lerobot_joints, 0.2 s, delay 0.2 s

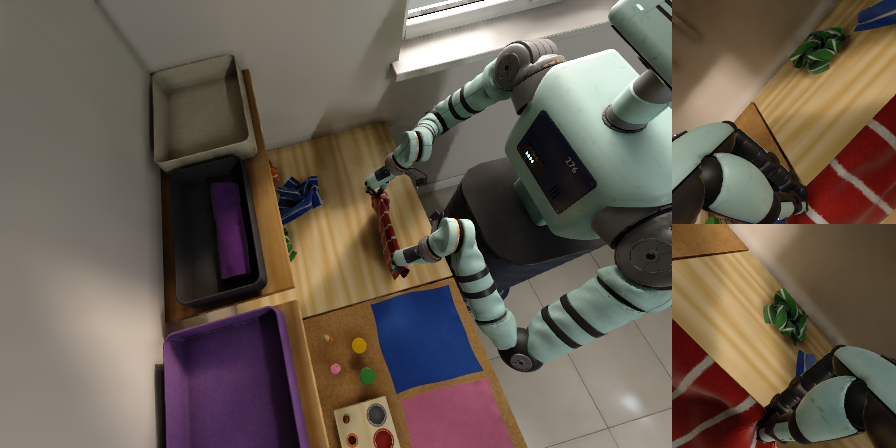R joints 18 26 -25 131 51 -123 82, 403 -160 149, 0 0 -100, 100 1 0, 0, tips 12 30 107, 18 41 105, 4 41 107. L joints 37 26 -49 124 58 -130 111, 403 64 150, 0 0 -100, -100 0 0, 0, tips 12 -33 105, 18 -38 104, 3 -41 106. Torso joints 300. Base. Camera 575 254 955, -4 -40 -92, -97 24 -7
{"right_j1.pos": 18.0, "right_j2.pos": 25.7, "right_j3.pos": -25.1, "right_j4.pos": 130.9, "right_j5.pos": 51.4, "right_j6.pos": -123.0, "right_j7.pos": 82.0, "right_grip.pos": 0, "right_thumb_x.pos": 12.2, "right_thumb_y.pos": 29.8, "right_thumb_z.pos": 106.6, "right_index_x.pos": 18.1, "right_index_y.pos": 41.4, "right_index_z.pos": 105.3, "right_middle_x.pos": 4.3, "right_middle_y.pos": 41.2, "right_middle_z.pos": 106.7, "left_j1.pos": 37.3, "left_j2.pos": 26.3, "left_j3.pos": -48.6, "left_j4.pos": 123.9, "left_j5.pos": 57.8, "left_j6.pos": -130.1, "left_j7.pos": 111.2, "left_grip.pos": 0, "left_thumb_x.pos": 12.1, "left_thumb_y.pos": -32.8, "left_thumb_z.pos": 105.0, "left_index_x.pos": 18.4, "left_index_y.pos": -37.8, "left_index_z.pos": 104.0, "left_middle_x.pos": 3.0, "left_middle_y.pos": -41.4, "left_middle_z.pos": 105.6, "t1.pos": 299.9, "forward.pos": 0.0, "left.pos": 0.0, "turn_left.pos": 0.0}

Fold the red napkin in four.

{"right_j1.pos": 18.3, "right_j2.pos": 25.7, "right_j3.pos": -25.7, "right_j4.pos": 127.2, "right_j5.pos": 50.6, "right_j6.pos": -120.5, "right_j7.pos": 80.9, "right_grip.pos": 0, "right_thumb_x.pos": 13.5, "right_thumb_y.pos": 47.0, "right_thumb_z.pos": 100.9, "right_index_x.pos": 17.3, "right_index_y.pos": 33.6, "right_index_z.pos": 102.2, "right_middle_x.pos": 3.8, "right_middle_y.pos": 35.5, "right_middle_z.pos": 103.2, "left_j1.pos": 37.3, "left_j2.pos": 26.7, "left_j3.pos": -49.1, "left_j4.pos": 120.5, "left_j5.pos": 56.6, "left_j6.pos": -125.6, "left_j7.pos": 109.0, "left_grip.pos": 0, "left_thumb_x.pos": 13.6, "left_thumb_y.pos": -44.2, "left_thumb_z.pos": 101.3, "left_index_x.pos": 17.0, "left_index_y.pos": -32.5, "left_index_z.pos": 101.7, "left_middle_x.pos": 4.1, "left_middle_y.pos": -36.8, "left_middle_z.pos": 103.8, "t1.pos": 299.9, "forward.pos": 0.0, "left.pos": 0.0, "turn_left.pos": 0.0}
